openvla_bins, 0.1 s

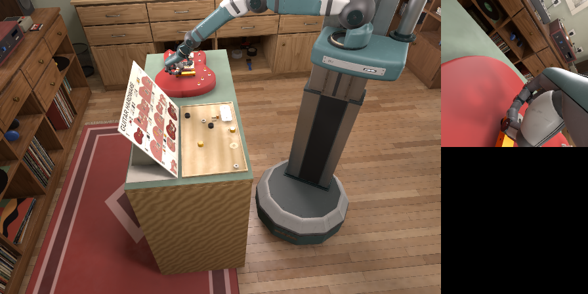R -230 -369 1484, 4 51 86, -100 -5 8, 0, tips 21 41 105, 20 51 107, 6 45 64. Base. Camera 1728, -2 -69 -72

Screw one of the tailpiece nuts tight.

128 129 127 128 127 127 39 128 125 129 128 131 128 128 128 130 128 128 128
